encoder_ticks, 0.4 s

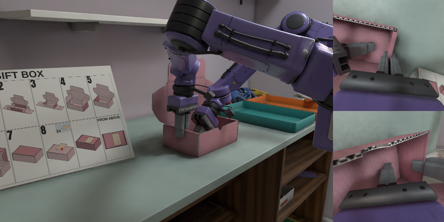R joints 115 2 30 84 39 -34 -8, 524 65 815, 0 69 -73, 0 73 69, 0. L joints 113 29 57 93 86 82 -149, 526 124 865, 1 1 -100, 1 100 1, 9. Torso joints 680. Base. Camera -73 876 1166, 64 -73 -23, -75 -67 2
3354,2073,2394,3007,2495,1663,1962,0,3329,2379,2701,3109,3024,2975,354,9,680,0,0,2048

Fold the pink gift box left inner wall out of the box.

3335,2057,2387,2991,2491,1667,1965,0,3341,2386,2704,3114,3029,2985,348,7,679,0,0,2048
